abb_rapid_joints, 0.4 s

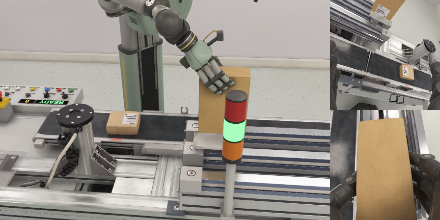R joints 127 34 -142 54 -23 53 -170, 795 -318 335, 48 49 -73, 71 -70 0, 54, tips 0 -36 144, 23 35 147, 0 35 146, -23 35 146. L joints 95 64 -41 133 -68 16 -119, 461 105 444, 49 -72 -49, -58 -69 43, 126, tips 0 76 145, 23 -74 147, 0 -74 147, -23 -74 147. Torso joints 741. Camera 1530 -1091 931, -67 50 -55, 62 79 -3
T_ROB_R: MoveAbsJ [126.8,33.9,-142.4,53.6,-23.1,53.0,-170.0], vmax, fine, tool0;
T_ROB_R: g_MoveTo 54.0;
T_ROB_R: Set_thumb [0.0,-36.3,144.3];
T_ROB_R: Set_index [23.0,35.4,146.6];
T_ROB_R: Set_middle [0.0,35.4,146.5];
T_ROB_R: Set_ring [-23.0,35.4,146.5];
T_ROB_L: MoveAbsJ [94.7,63.5,-40.6,132.5,-68.2,16.1,-119.4], vmax, fine, tool0;
T_ROB_L: g_MoveTo 126.1;
T_ROB_L: Set_thumb [0.0,75.8,144.9];
T_ROB_L: Set_index [23.0,-74.1,146.5];
T_ROB_L: Set_middle [0.0,-74.1,146.5];
T_ROB_L: Set_ring [-23.0,-74.1,146.5];
Set_torso [741.2];

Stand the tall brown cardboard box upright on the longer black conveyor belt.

T_ROB_R: MoveAbsJ [130.5,31.1,-138.1,64.8,-26.0,43.5,-163.4], vmax, fine, tool0;
T_ROB_R: g_MoveTo 39.4;
T_ROB_R: Set_thumb [0.0,-6.8,135.5];
T_ROB_R: Set_index [23.0,17.0,143.3];
T_ROB_R: Set_middle [0.0,17.9,143.3];
T_ROB_R: Set_ring [-23.0,17.9,143.3];
